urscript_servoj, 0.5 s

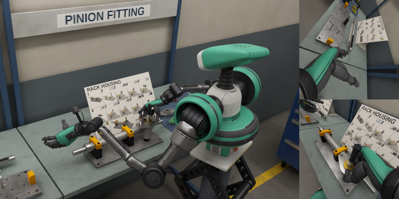R joints 57 35 -70 128 38 -71 77, 367 74 133, -12 40 -91, 95 30 0, 21, tips 17 21 107, 17 71 108, 6 43 67, -10 41 60, -21 40 54. L joints 14 26 22 107 10 -66 114, 565 509 195, 94 -16 -30, -2 -90 44, 96, tips 15 12 123, 21 -106 124, 4 -106 125, -13 -107 122, -28 -104 102. Torso joints 311. Base. Camera -492 1260 1091, 51 -71 -49, -78 -62 8
servoj([1.0011, 0.6048, -1.2285, 2.2357, 0.6607, -1.2347, 1.3353]) # right
rq_move(198) # right
set_thumb([0.017, 0.021, 0.107]) # right
set_index([0.017, 0.071, 0.108]) # right
set_middle([0.006, 0.043, 0.067]) # right
set_ring([-0.010, 0.041, 0.060]) # right
set_little([-0.021, 0.040, 0.054]) # right
servoj([0.2384, 0.4531, 0.3878, 1.8590, 0.1784, -1.1500, 1.9962]) # left
rq_move(0) # left
set_thumb([0.015, 0.012, 0.123]) # left
set_index([0.021, -0.106, 0.124]) # left
set_middle([0.004, -0.106, 0.125]) # left
set_ring([-0.013, -0.107, 0.122]) # left
set_little([-0.028, -0.104, 0.102]) # left
set_torso([0.311])
set_base([0.000, 0.000, 0.0000])

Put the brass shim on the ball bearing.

servoj([0.9969, 0.6032, -1.2322, 2.2321, 0.6547, -1.2308, 1.3352]) # right
rq_move(190) # right
set_thumb([0.017, 0.018, 0.107]) # right
set_index([0.017, 0.074, 0.108]) # right
set_middle([0.006, 0.044, 0.067]) # right
set_little([-0.021, 0.040, 0.055]) # right
servoj([0.2388, 0.4532, 0.3877, 1.8582, 0.1784, -1.1496, 1.9961]) # left
set_base([0.000, 0.000, 0.0002])
